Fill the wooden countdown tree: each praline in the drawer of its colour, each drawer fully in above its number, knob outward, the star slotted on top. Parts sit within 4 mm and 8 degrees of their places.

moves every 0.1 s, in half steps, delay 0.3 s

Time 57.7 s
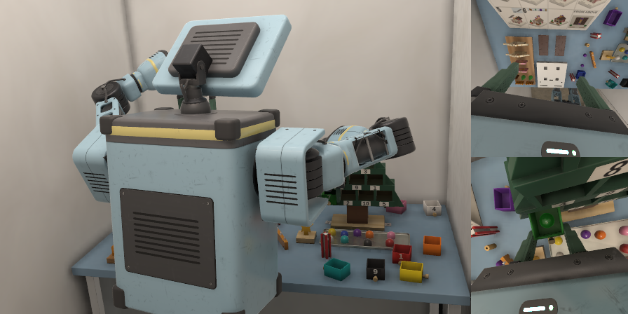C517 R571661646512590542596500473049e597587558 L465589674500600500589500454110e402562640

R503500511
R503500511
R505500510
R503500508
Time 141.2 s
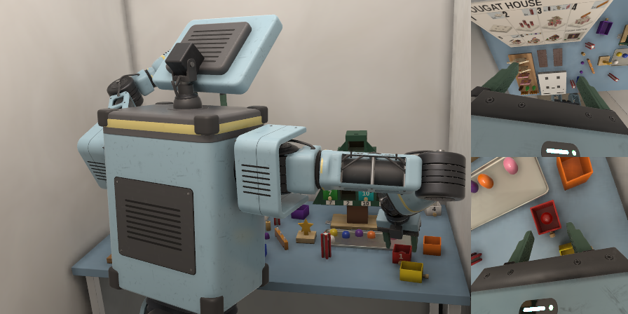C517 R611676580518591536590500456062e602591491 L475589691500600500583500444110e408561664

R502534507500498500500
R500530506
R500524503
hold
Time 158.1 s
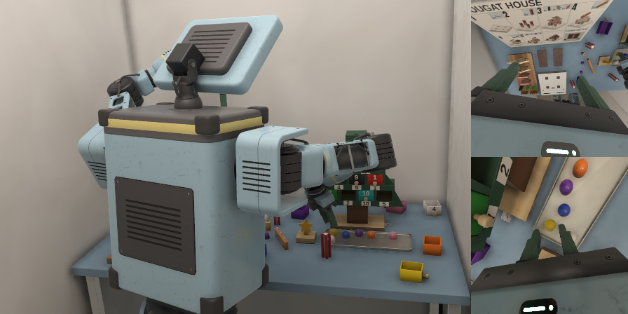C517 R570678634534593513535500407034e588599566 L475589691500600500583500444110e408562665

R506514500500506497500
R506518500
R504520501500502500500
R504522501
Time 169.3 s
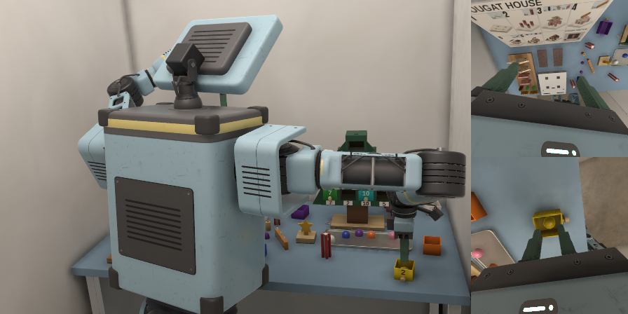C517 R608676563503600499469500405030e603590493 L475589691500600500583500444110e408562665

R498502496498468490500
R500502494498468490500
R500502494500466489500
R497500494501466490500
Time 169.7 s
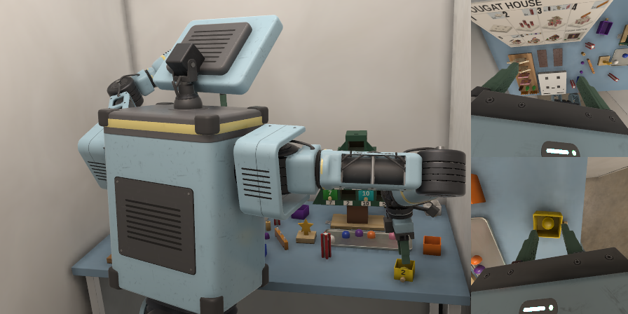C517 R608676563511599499492500400058e603590493 L475589691500600500583500444110e408562665

R496500496501466490500
R497500494501468490500
R497500494504466490500
R498500496504466490500
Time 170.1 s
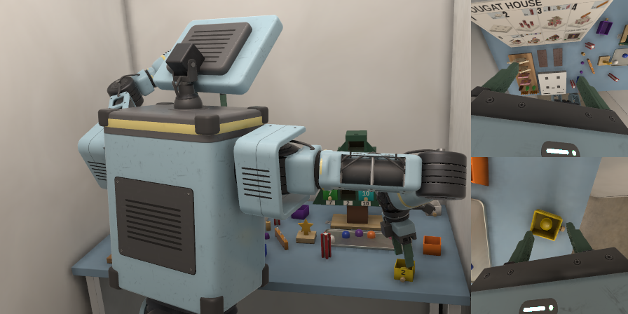C517 R607676562518598503517500401062e602590490 L475589691500600500583500444110e408562665

R500500494504468490500
R498500496505466491500
R500500494505466491500
R498500496505468491500
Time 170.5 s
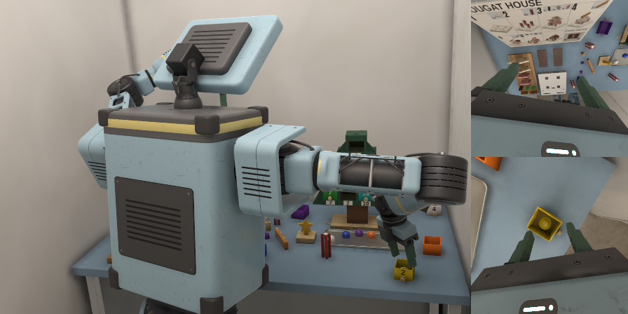C517 R607676561524597511541500409062e600591485 L475589691500600500583500444110e408562665

R497500494505468491500
R496500496507466493500
R496500496507466493500
R497500494507466493500
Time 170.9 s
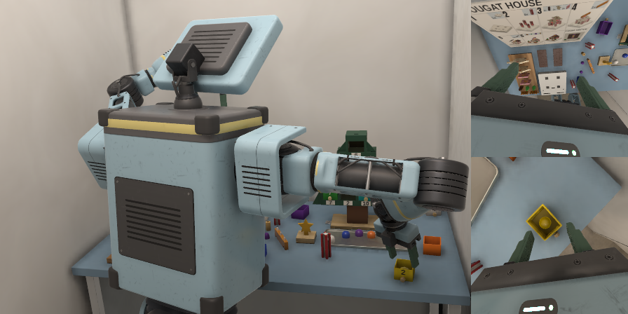C517 R606676559526594521562500422062e597591478 L475589691500600500583500444110e408562665

R497500494508466494500
R498500496508468494500
R498500496508472494500
R500500497508476497500
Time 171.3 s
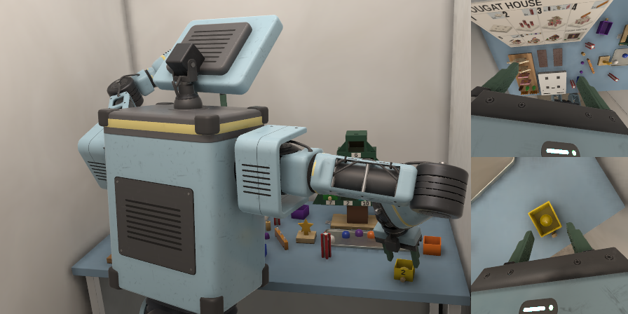C517 R605676558524592532580500440062e593591471 L475589691500600500583500444110e408562665

R500504497507480498500
R500516500504486498500
R501530501501492499500
R503536506
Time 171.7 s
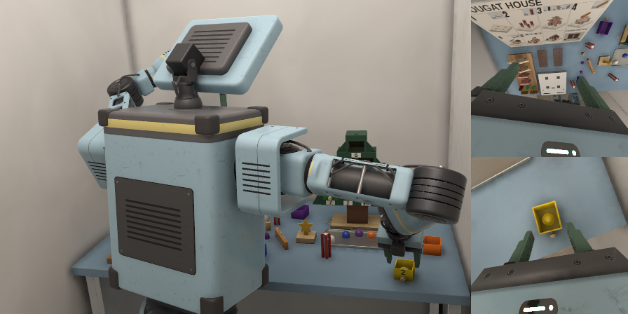C517 R605676558520589542590500456062e590591467 L475589691500600500583500444110e408562665

R504534507
R503530506500500500500
R502524504
R500512503
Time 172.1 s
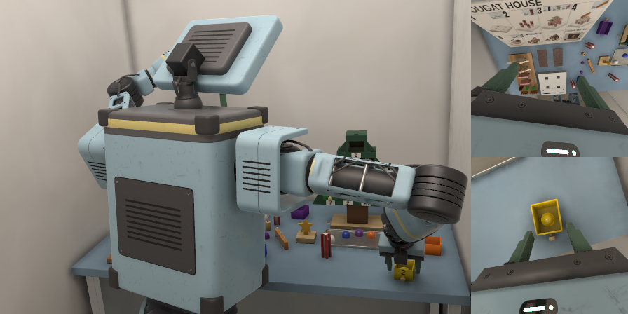C517 R606683559519588543592500460062e593591471 L475589691500600500583500444110e408562665

hold
hold
R500500500500500500495
hold
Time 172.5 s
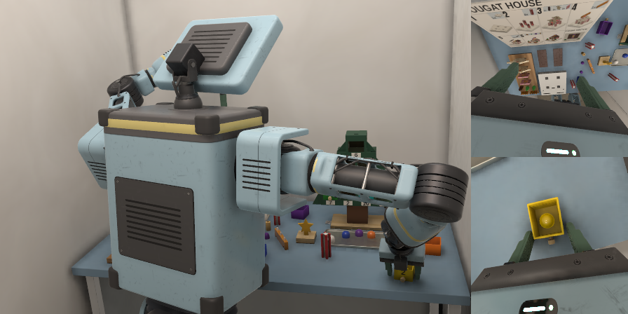C517 R606686559519588543592500460062e594592473 L475589691500600500583500444110e408562665

R500500500500500500495
R500500500500500500495
R500500500500500500495
R500500500500500500495
R500500500500500500495
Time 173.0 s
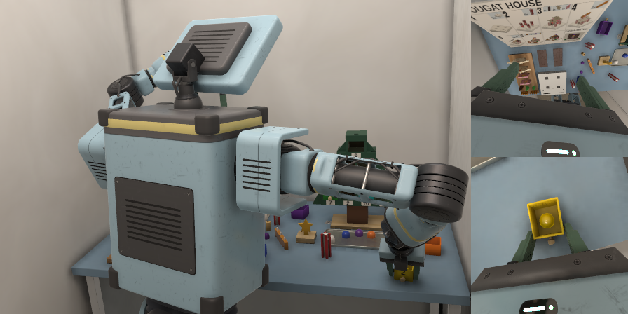C517 R606686559519588543592500460052e594592473 L475589691500600500583500444110e408562665

hold
R500500500500500500495
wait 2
R499486504
R497468509500500500504
R496454513
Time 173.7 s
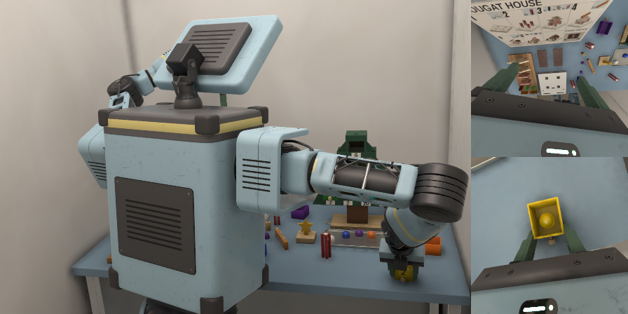C517 R606686559519588543592500460049e594592473 L475589691500600500583500444110e408562665

R495448517
R492446529500498500500
R487452543
R478466561500496500500
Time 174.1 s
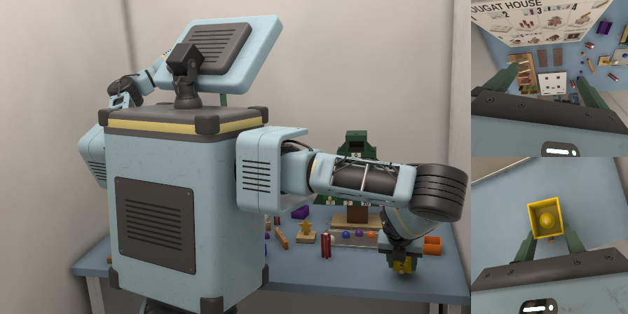C517 R605677562519588543592500460049e593591471 L475589691500600500583500444110e408562665

R470478576500494500500
R464482587500494500500
R462482596500494500500
R460482595503494500500e531494601
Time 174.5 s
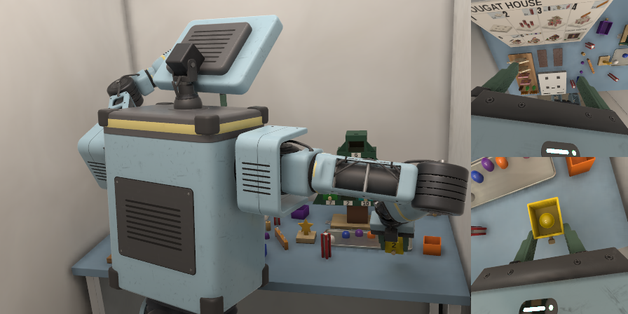C517 R601669574518588543593500463049e597591479 L475589691500600500583500444110e408562665

R460482592503494500500
R462484593500494500500
R462486596500494500500
R463488589500494500500
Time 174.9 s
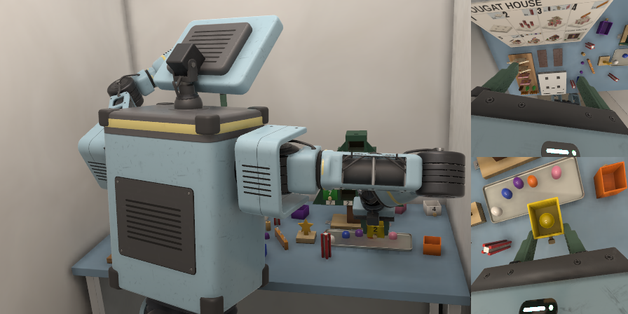C517 R593666594516588545594500467049e604590500 L475589691499600500583500444110e408562665

R464488585500494500500
R468486577501494499500
R474486569503494500500
R485488563
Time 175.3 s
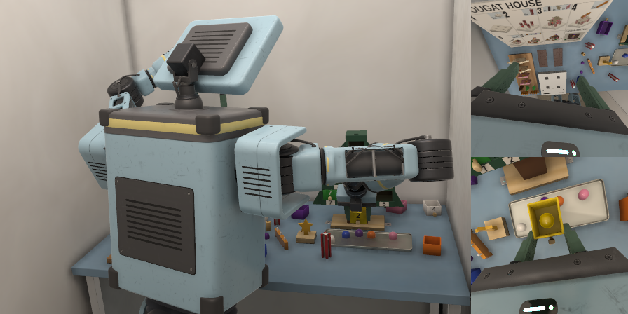C517 R585663614514588545596500471049e606590522 L475589691500600500583500444110e408562665

R496492557500498500500
R503496549
R507498539
R508500529
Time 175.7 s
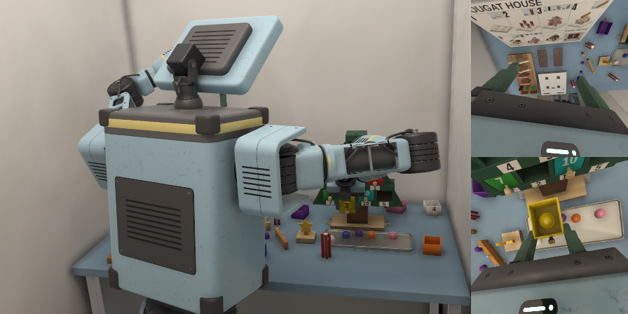C517 R581661628512588546596500474049e604590535 L475589691500600500583500444110e408562665

R506500522
R503500511
hold
hold
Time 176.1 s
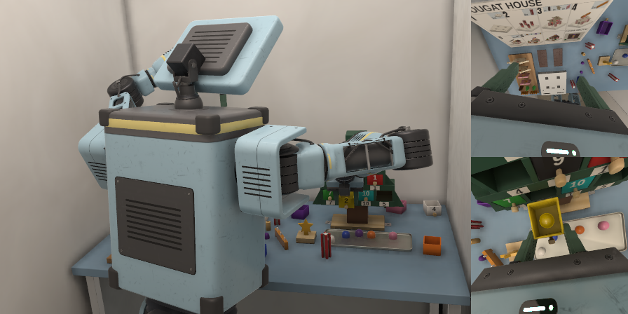C517 R583660635512588546597500474049e602590540 L475589691500600500583500444110e408562665

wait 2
R500502503
R502502507
R502502510
R502502510
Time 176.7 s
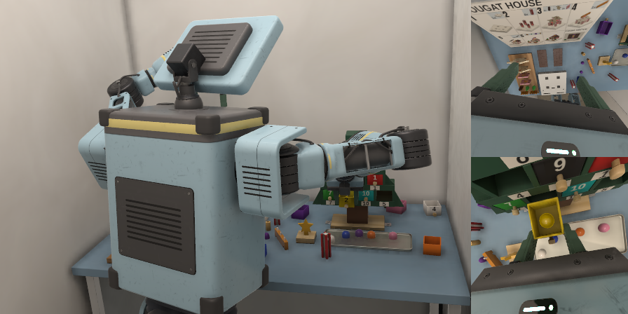C517 R583661635513588546596500474049e602590541 L475589691500600500583500444110e408562665

R502502510
R503500511
R503500511
R503500511
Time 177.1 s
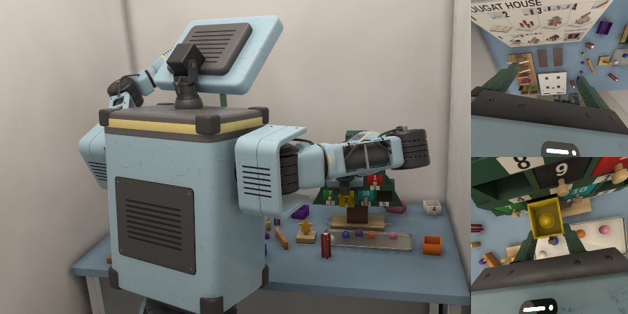C517 R583661637512588546596500474049e601590543 L475589691500600500583500444110e408562665

R500500500
hold
hold
hold
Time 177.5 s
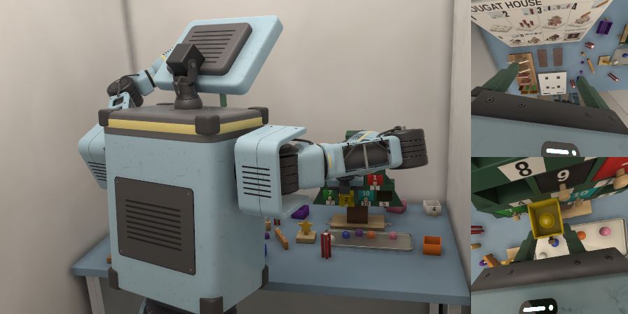C517 R584661638513588546596500474049e601590543 L475589690500600500583500444110e408562665

hold
hold
R501500499
R503498497501498501500
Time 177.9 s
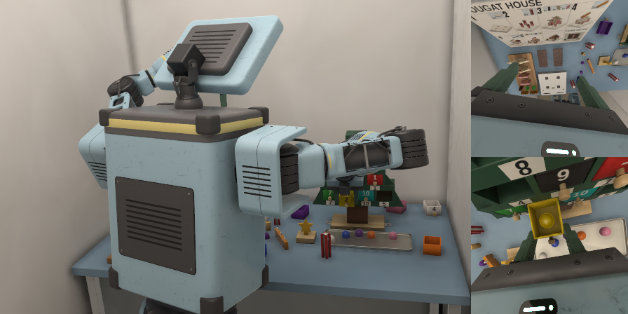C517 R584661638513588546596500474049e601590543 L475589691500600500583500444110e408562665

R503500500
R503500506
R502500510
R503500511
R503502511
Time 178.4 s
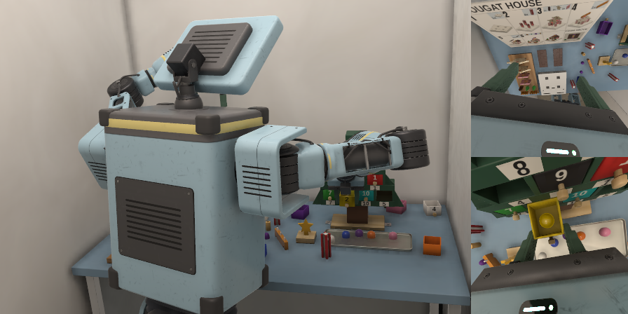C517 R584661638512588546597501475049e601591543 L475589691500600500583500444110e408562665

R502500510
R502500510
R503500511
R503500511
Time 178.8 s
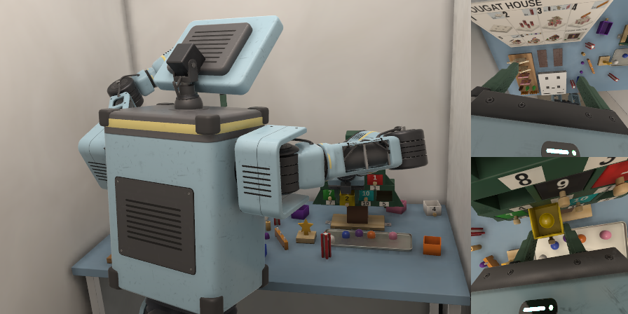C517 R585661640512588546597501475049e601591545 L475589691500600500583500444110e408562665

R503500511
R503500511
R503500511
R503500511
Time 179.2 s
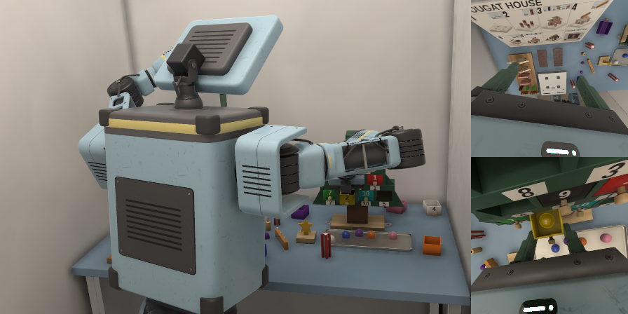C517 R585661643512588546597501474049e600591546 L475589691500600500583500444110e408562665

R502500510
R502500510
R503500511
R503500508
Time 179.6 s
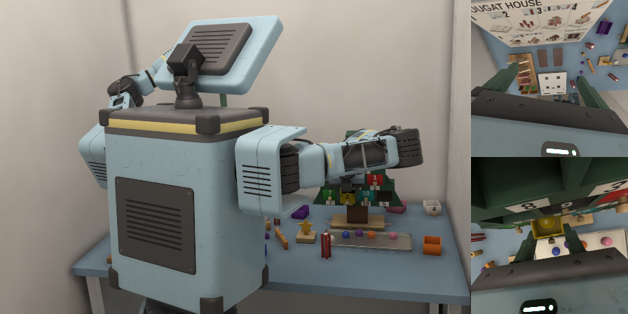C517 R586661645512588546597501475049e599591548 L475589691500600500583500444110e408562665

hold
hold
hold
R500502500500500500514
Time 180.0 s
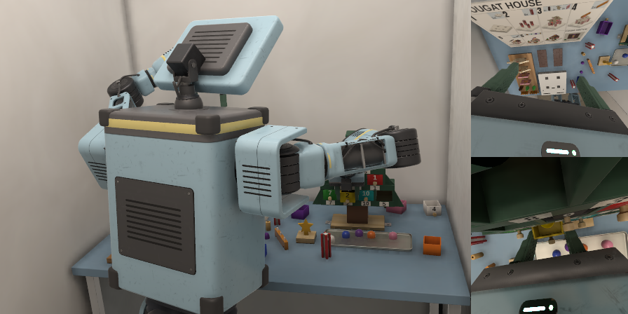C517 R586661647512588546597501475049e599591550 L475589691500600500583500444110e408562665

R500502500500500500507
hold
hold
R500500497
R497500492504502498500
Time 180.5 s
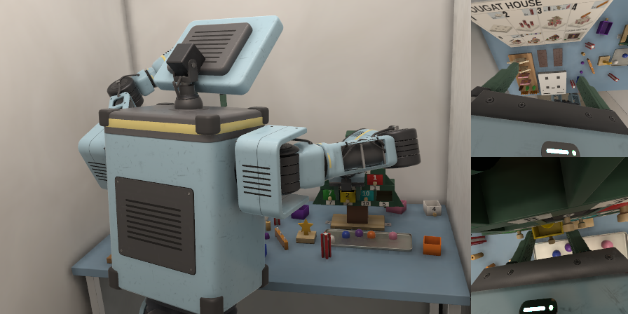C517 R586661647512588546597501475056e599592550 L475589691500600500583500444110e408562665

R495500485506504497500
R495500482506502497500
R495500482507502498500
R494504483507502498500
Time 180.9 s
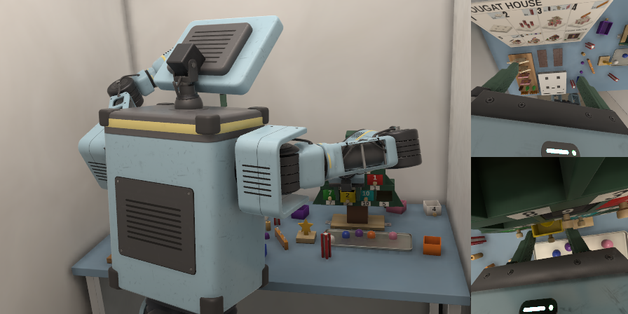C517 R586661645513587548596500473056e600592548 L475589691500600500583500444110e408562665

R497504489
R500500494
hold
hold
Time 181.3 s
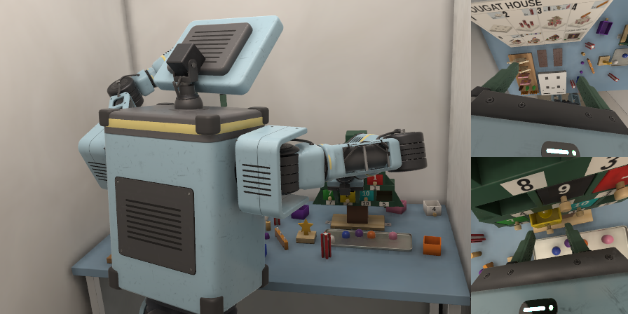C517 R585662642515584552596500472056e601593544 L475589691500600500583500444110e408562665

hold
R499500501501500499495
hold
R500500500500500500495
hold
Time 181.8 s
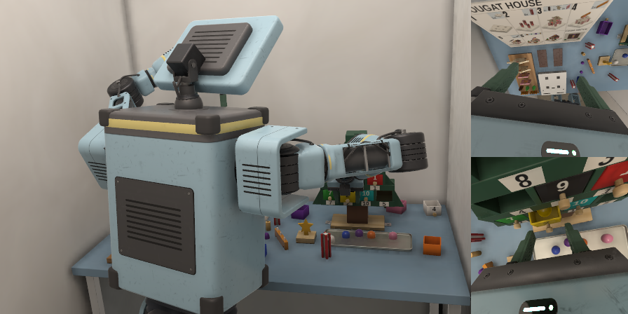C517 R585662642515584552596500472051e601593543 L475589691500600500583500444110e408562665

R500500500500500500495
hold
R500500500500500500495
R500500500
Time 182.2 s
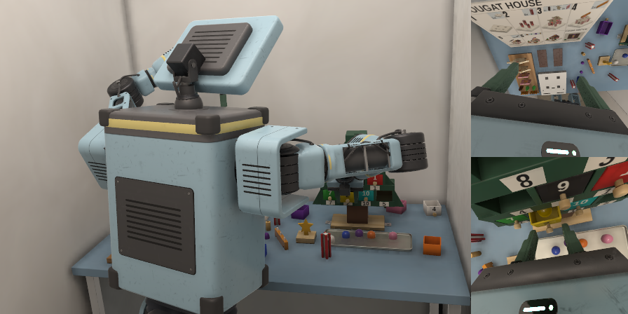C517 R585662642515584552596500472041e601593543 L475589691500600500583500444110e408562665

R500500500500500500495
hold
R500500500500500500495
hold
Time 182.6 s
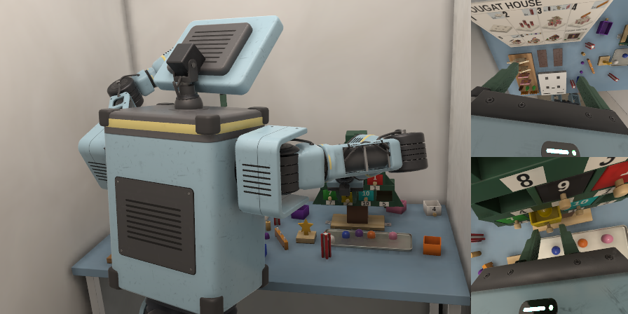C517 R585662642515584552596499472031e601593544 L475589691500600500583500444110e408562665

R500500500500500500496
hold
R500500503
R502500507
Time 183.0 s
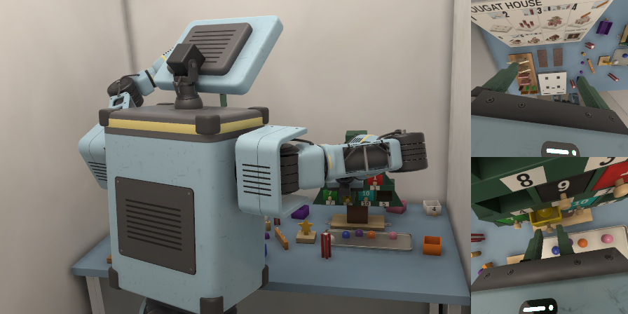C517 R585662642515584552596499472022e601593544 L475589691500600500583500444110e408562665

R502500510
R502500510
R502500510
R503500511
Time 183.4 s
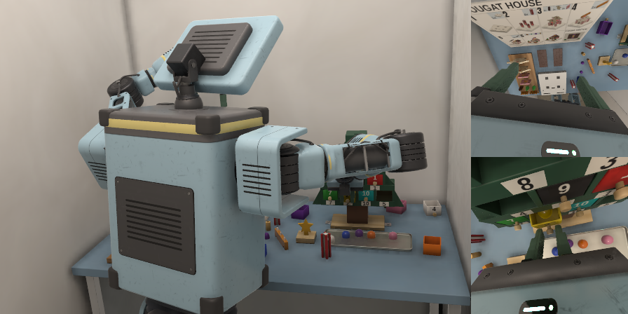C517 R585662643515584552596499472022e601593545 L475589691500600500583500444110e408562665

R503502511
R503500511
R502500510
R502500510
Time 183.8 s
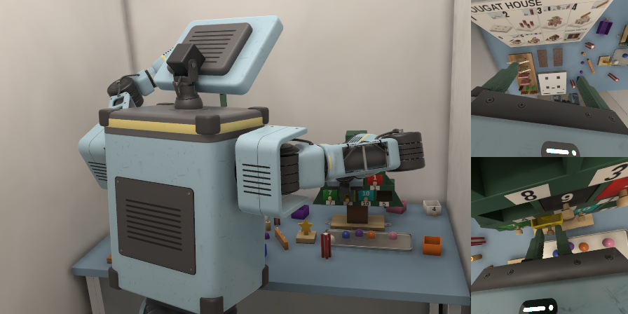C517 R586662645515584552596500472022e600593546 L475589691500600500583500444110e408562665

R503500508
hold
R500498503
hold
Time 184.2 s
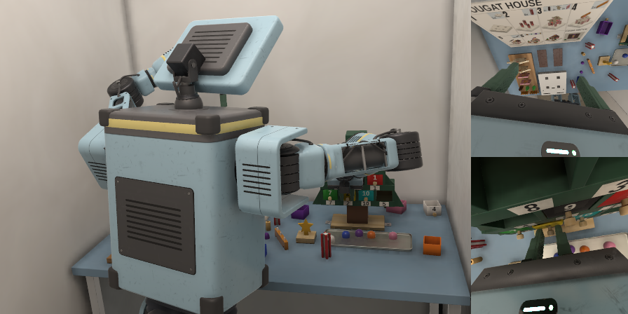C517 R586662647515584552596499472022e599593548 L475589691500600500583500444110e408562665

R501500501
R503500503
R502502504
hold
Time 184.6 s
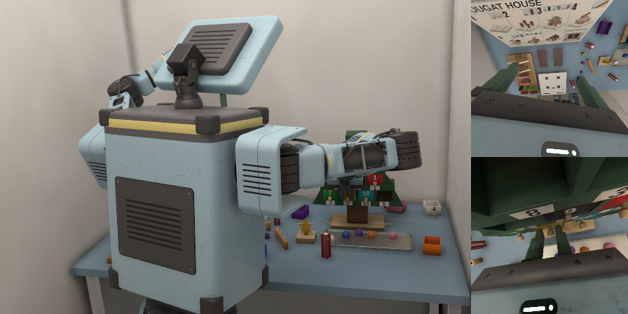C517 R586661648515584552596499472022e599593548 L475589691500600500583500444110e408562665

R502500504
hold
hold
R498498487501500501512
R495496470
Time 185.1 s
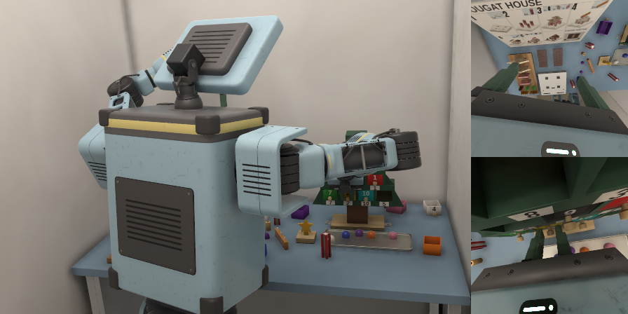C517 R586662648515584552596500472022e599593549 L475589691500600500583500444110e408562665

R492498454500502500500
R490498447499506499500
R499504458497516500500
R509512470496526502500
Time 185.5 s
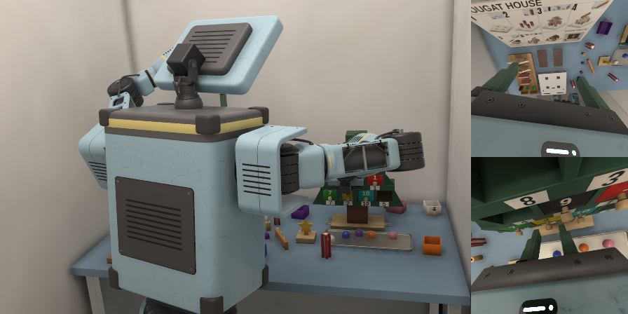C517 R585661642515584552596500472034e601593544 L475589691500600500583500444110e408562665

R512516476494532503500e499502501
R515516476494534503500
R513516477494534503500
R513520477496534504500
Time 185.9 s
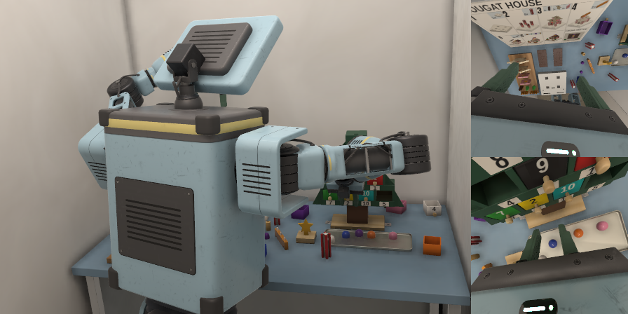C517 R586663635523586546590500456034e602593541 L475589691500600500583500444110e408562665

R515518478496534504500
R516516477496534504500
R515514476496534504500
R513514477496534504500
